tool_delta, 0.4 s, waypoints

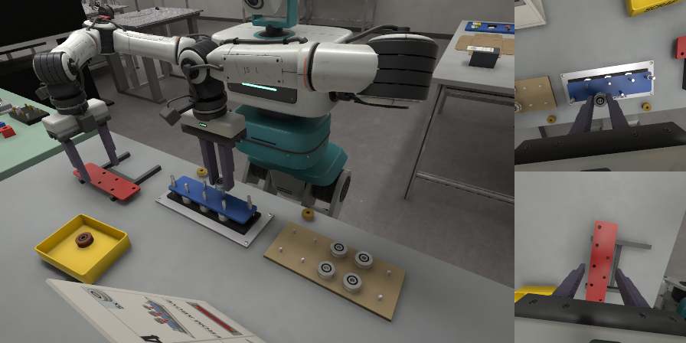R -429 435 626, 0 100 0, 55 0 83, 72. L -98 406 516, 1 100 1, -83 0 55, 31. Base. Camera 492, -3 60 80, 100 5 0

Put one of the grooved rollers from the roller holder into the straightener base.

R500500500500500500500 L500500502500500500469 B500500500
